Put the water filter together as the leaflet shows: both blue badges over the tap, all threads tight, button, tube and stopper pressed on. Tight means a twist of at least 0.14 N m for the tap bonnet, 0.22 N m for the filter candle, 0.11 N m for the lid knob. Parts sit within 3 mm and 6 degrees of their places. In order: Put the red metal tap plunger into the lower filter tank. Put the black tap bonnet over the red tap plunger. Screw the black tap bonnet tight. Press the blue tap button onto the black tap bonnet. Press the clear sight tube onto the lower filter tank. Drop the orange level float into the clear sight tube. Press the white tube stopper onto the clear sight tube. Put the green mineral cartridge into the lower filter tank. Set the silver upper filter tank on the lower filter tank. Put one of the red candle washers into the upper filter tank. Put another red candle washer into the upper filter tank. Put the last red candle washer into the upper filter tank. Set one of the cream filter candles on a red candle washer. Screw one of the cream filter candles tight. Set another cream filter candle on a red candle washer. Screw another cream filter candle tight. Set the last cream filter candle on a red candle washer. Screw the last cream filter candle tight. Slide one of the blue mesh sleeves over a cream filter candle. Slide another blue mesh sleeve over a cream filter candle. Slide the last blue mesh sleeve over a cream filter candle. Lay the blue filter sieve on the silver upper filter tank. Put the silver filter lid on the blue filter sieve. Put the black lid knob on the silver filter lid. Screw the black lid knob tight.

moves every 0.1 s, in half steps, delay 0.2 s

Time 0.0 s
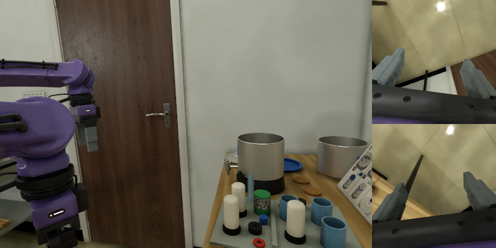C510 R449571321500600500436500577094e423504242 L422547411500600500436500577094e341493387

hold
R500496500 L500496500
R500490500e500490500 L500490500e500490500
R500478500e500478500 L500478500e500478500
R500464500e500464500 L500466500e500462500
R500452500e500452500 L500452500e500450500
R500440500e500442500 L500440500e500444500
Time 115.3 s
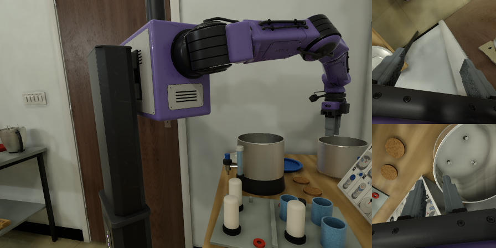C510 R642559452500600500585500552030e586478395 L491528546500600500449500586094e413504540

R501502501500500500500
R501500501
hold
hold
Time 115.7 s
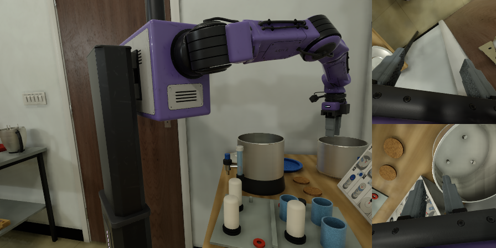C510 R642559452500600500586500552030e586478395 L491528546500600500449500586094e413504540

R499524499
R499548501500502500500
R499574501
R499584501
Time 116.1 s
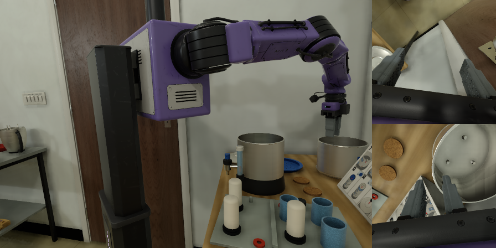C510 R642562452500600500586500552030e586480396 L491528546500600500449500586094e413504540

R500588500
R500586500
R499574499
R500558500
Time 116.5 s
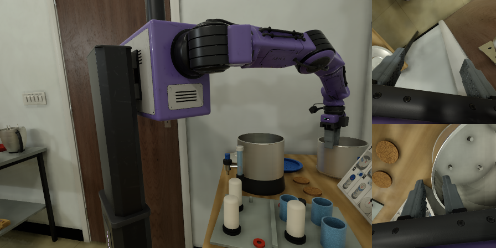C510 R642574452500600500586500551030e585488399 L491528546500600500449500586094e413504540

R500536500
R500520500
hold
hold
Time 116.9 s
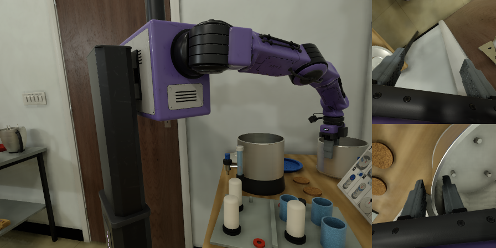C510 R642582452500600500586500551030e583494402 L491528546500600500449500586094e413504540

hold
R500500500500500500470
hold
hold
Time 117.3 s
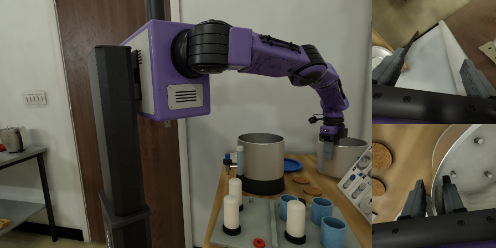C510 R642582452500600500586500551012e583494402 L491528546500600500449500586094e413504540

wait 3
R497472500
R494442500500504500500
R483402503500516500500
R469376508500530497500
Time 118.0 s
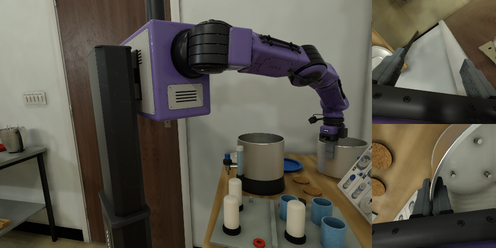C510 R641581452499600500586501551007e584493401 L491528546500600500449500586094e413504540

R446364514501548499500
R429364516503562497500
R415374519501572499500e496390448
R408384520501578499500e489398455
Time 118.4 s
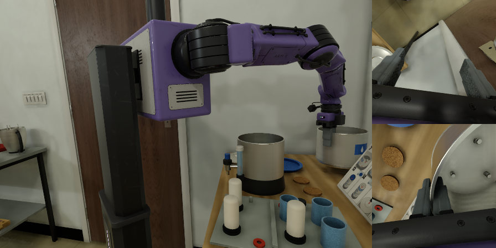C510 R637565453499600499593501537007e587477393 L491528546500600500449500586094e413504540

R402396523501582499500e483408466
R401406522501584499500
R401414522501586499500
R401422522501586499500
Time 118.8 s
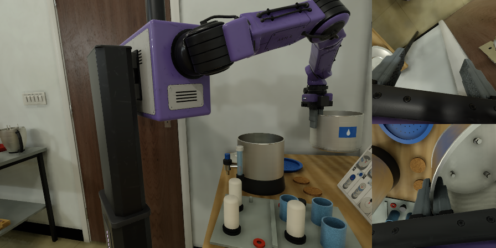C510 R623548456499600499600501496007e585463387 L491528546500600500449500586094e413504540

R401428522501584499500
R401434522501584499500
R401440522500584497500
R401444522499586499500
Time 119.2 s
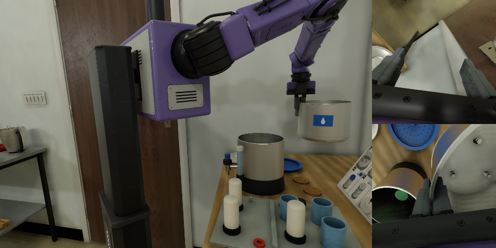C510 R608536460499600500588501453007e582454384 L491528546500600500449500586094e413504540

R399450523499584499500
R401456522499584499500
R401464522499584499500
R402474520499584499500
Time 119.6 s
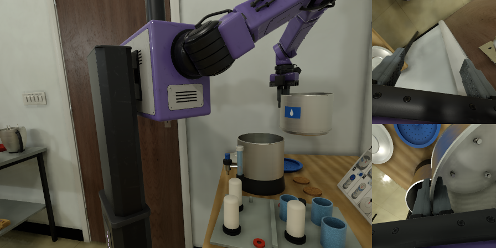C510 R594528463499600500559501419007e579448384 L491528546500600500449500586094e413504540

R402490520499584499500e479470524
R406506519499580499500e481478530
R425524515499562499500e488488531
R449536508497542500500e495500530
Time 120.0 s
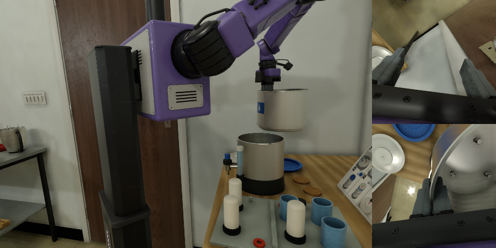C510 R579525466499600501518501402007e576444386 L491528546500600500449500586094e413504540

R473530504497522500500
hold
hold
hold
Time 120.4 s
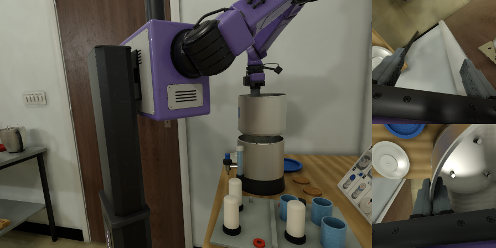C510 R571530468500600501495501400007e576444390 L491528546500600500449500586094e413504540

hold
hold
R499498499497500500500
hold
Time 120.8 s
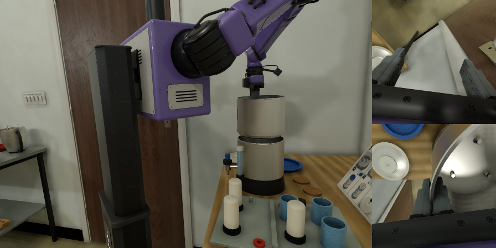C510 R571531468500600501494501400007e576444390 L491528546500600500449500586094e413504540

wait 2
R500510497494500500500
R501522496
R501528496
R500526497
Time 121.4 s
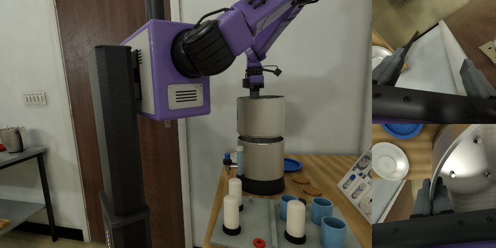C510 R571532468500600500494500400007e576444391 L491528546500600500449500586094e413504540

R500522497
R497518497
R499516499
R499512499
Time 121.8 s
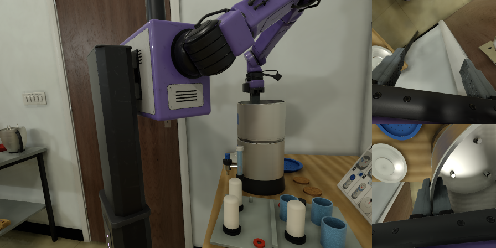C510 R571536468500600499494499400007e577446392 L491528546500600500449500586094e413504540

hold
hold
hold
R500502497499502499517
